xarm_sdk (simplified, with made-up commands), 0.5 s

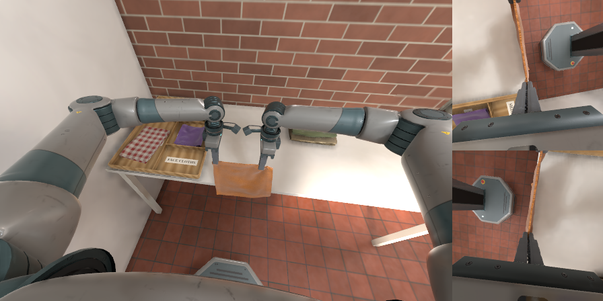R 555 -86 983, -10 0 -99, 99 -1 -10, 3. L 557 117 985, -10 0 -99, -99 0 10, 3. Base. Head 8 50. Camera 133 11 1576, 63 9 -77, 14 -99 0
right.set_servo_cartesian([554.9, -86.1, 982.7, -174.2, 0.0, 89.7])
right.set_gripper_position(20)
left.set_servo_cartesian([556.8, 117.0, 984.5, 174.3, 0.0, -90.1])
left.set_gripper_position(17)
base.move(0.0, 0.0, 0.0)
head.move(7.9, 50.0)

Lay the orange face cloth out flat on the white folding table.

right.set_servo_cartesian([601.0, -86.5, 918.4, -172.4, -0.3, 89.7])
right.set_gripper_position(10)
left.set_servo_cartesian([601.8, 116.0, 919.1, 172.3, -0.2, -90.2])
left.set_gripper_position(0)
base.move(-0.2, 0.0, 0.0)
